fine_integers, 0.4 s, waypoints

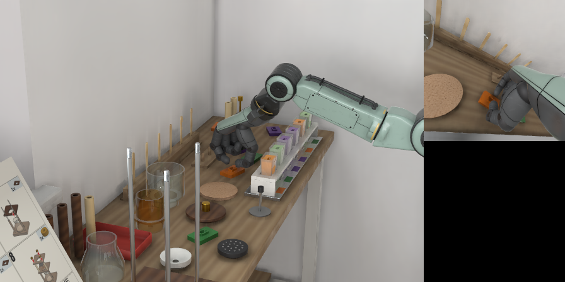R 426 392 18, 0 -1 -100, 86 52 0, 7, tips 23 38 128, 24 76 131, 8 52 90, -13 48 80. Base. Camera -1054 955 681, 88 -30 -35, -32 -95 1
42556,39243,1822,15414,27335,-63,683,2259,3791,12824,2379,7558,13080,787,5211,8969,-1330,4844,8002,0,0,0

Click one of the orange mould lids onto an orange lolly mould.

42515,39202,762,15409,27333,-45,671,2246,3830,12779,2374,7548,13002,785,5233,8919,-1329,4844,8014,10,-1,-4
